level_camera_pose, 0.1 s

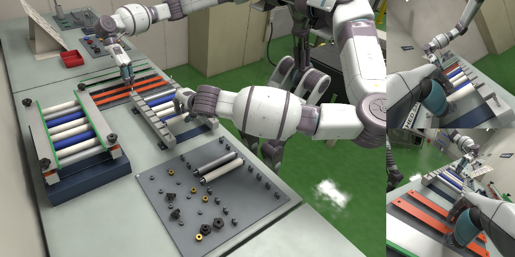R -316 670 1125, 1 100 -4, 53 -4 -85, 32, tips 22 32 153, 33 84 154, 9 85 154. L -30 637 813, -16 95 26, 51 30 -80, 18, tips 21 -38 153, 33 -77 155, 9 -77 154. Base. Camera 723, 0 66 76, 100 0 0
R421668531501600496553496415032t500500500i500500500m500500500 L492659453484595526551530420018t500500500i500500500m500500500 B500500500

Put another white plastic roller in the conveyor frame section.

L492660453484595526551530420004t503475492i498513496m499511496
